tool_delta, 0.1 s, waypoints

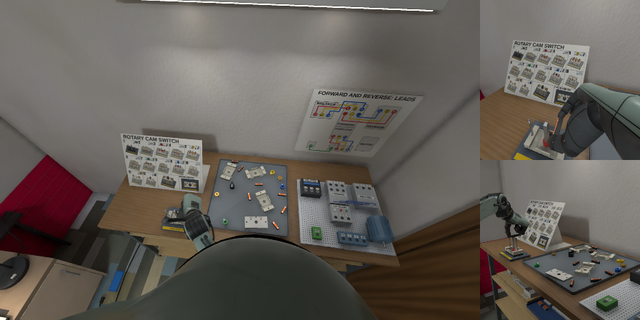R -264 835 359, -53 85 7, 12 0 99, 23, tips 19 27 149, 20 86 150, 8 54 76, -14 52 67. Base. Camera 953, 0 79 61, 100 0 0

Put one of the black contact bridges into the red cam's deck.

R505501490501500500486t501508498i501492499m500500500r500499500 B501500500
